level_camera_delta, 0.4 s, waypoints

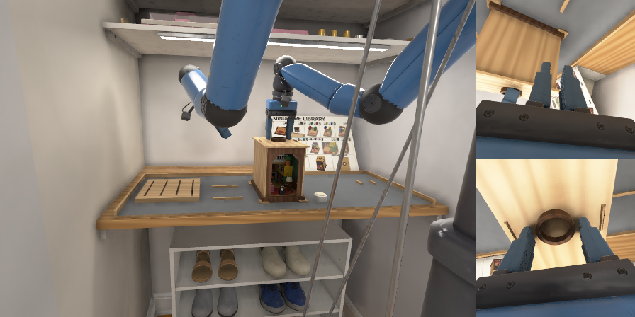R 144 113 874, -2 99 14, -99 0 -13, 63. L -43 112 891, 50 84 22, -40 0 92, 17. Base. Camera 328, 1 22 98, 100 -2 0

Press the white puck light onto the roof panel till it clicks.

R502488501500499500500 L500500500500498500501 B500500500
